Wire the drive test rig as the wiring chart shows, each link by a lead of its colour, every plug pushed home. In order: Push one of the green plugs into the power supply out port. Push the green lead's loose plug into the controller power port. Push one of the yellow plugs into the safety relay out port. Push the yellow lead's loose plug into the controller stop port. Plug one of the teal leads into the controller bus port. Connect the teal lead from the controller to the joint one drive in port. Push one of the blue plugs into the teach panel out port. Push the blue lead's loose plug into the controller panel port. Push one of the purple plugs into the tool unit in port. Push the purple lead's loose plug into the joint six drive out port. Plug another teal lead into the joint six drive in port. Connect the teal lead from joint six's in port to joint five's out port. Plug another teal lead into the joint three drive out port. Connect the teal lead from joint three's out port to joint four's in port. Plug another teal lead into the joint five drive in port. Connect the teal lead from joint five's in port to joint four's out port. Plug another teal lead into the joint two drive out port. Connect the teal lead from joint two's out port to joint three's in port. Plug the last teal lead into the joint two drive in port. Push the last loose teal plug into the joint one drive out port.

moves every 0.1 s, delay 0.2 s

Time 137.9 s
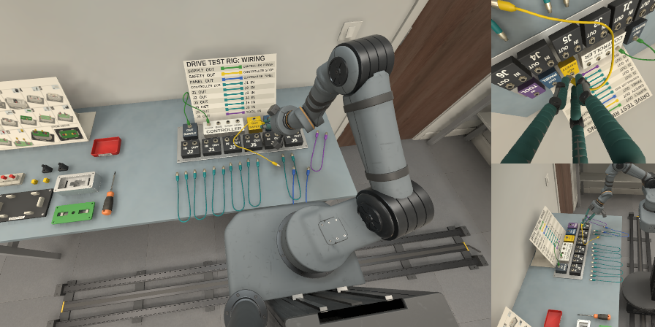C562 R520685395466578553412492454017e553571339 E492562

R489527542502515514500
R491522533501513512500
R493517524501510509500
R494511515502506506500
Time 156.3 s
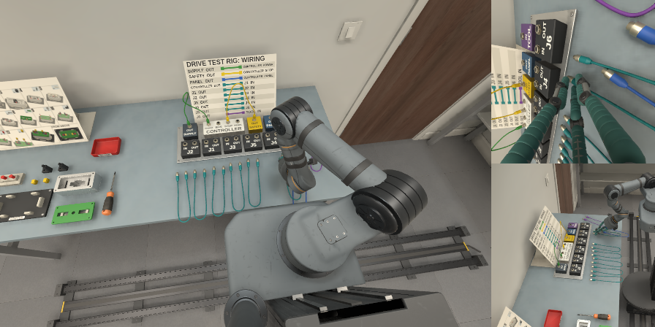C562 R543717372496572569585539464017e530611343 E492562

R492464498493524521500e520439477
R491464498493526522500e522443473
R491465498493526521500e520448475
R490466498494527521500e519455473
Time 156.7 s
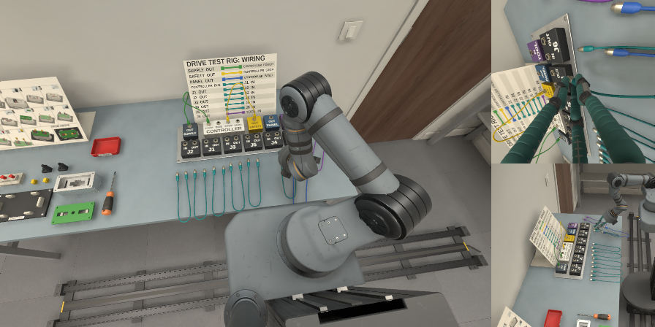C562 R541703372497577564561552440017e535586337 E492562

R489466498494527521500
R490466498495527520500
R490465498496528520500
R489466498497528520500e514472474
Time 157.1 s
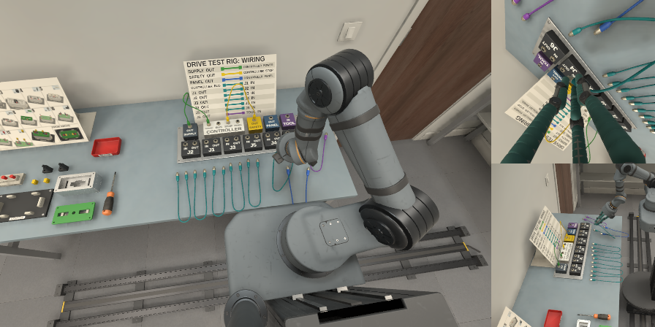C562 R537686371496582557507557418017e542566325 E492562

R487467498497528519500e513475474
R483474499498527519500
R476484503499525518500
R467498509500524517500
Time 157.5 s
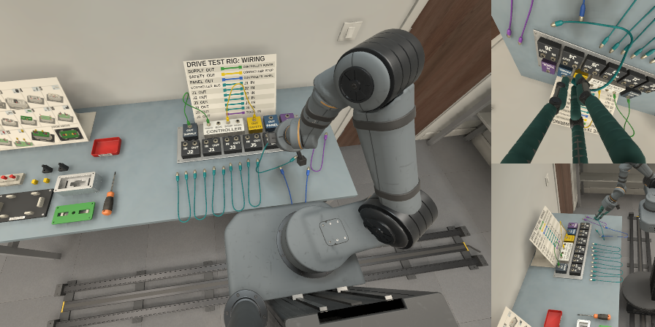C562 R532670370495584554456547423017e548552314 E492562

R459510512500522516500
R452520515501520514500
R448526518502518514500
R447529521502518515500
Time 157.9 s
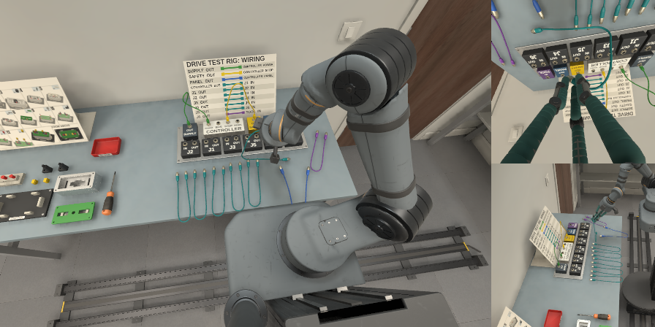C562 R518669372493583555420529447017e541554314 E492562

R449528524502518515500
R454526531503518516500
R457526538503517516500
R461524543503516516500
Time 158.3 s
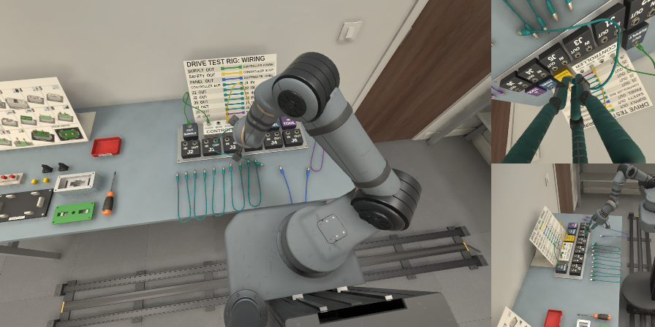C562 R495681381492581559404510473017e524569322 E492562

R463523546503517517500
R467523546503516517500
R471522543504514516500e490545518
R478519536504512514500
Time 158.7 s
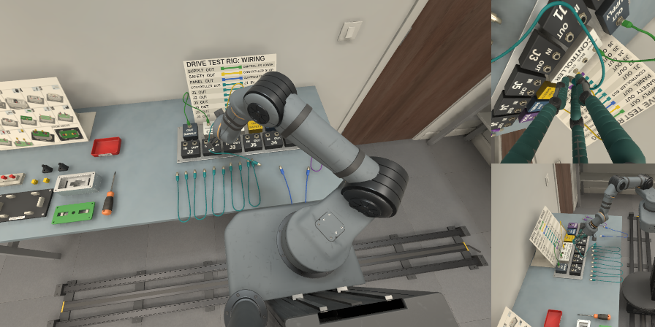C562 R479691397491577563401490498017e512587334 E492562

R486515528503510511500
R493510518502506507500
R498506511501503504500
R500502505501502502500
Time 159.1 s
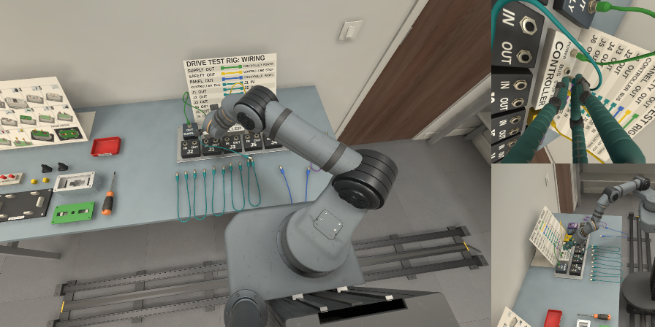C562 R467701415489572568408467520017e507603341 E492562

hold
hold
R501500501
hold
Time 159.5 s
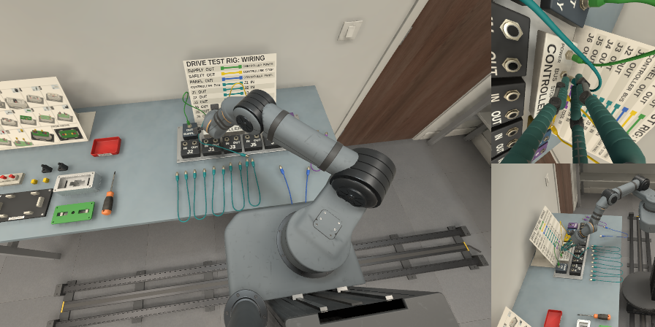C562 R466703417488571569410463523017e506606342 E492562

hold
hold
hold
hold
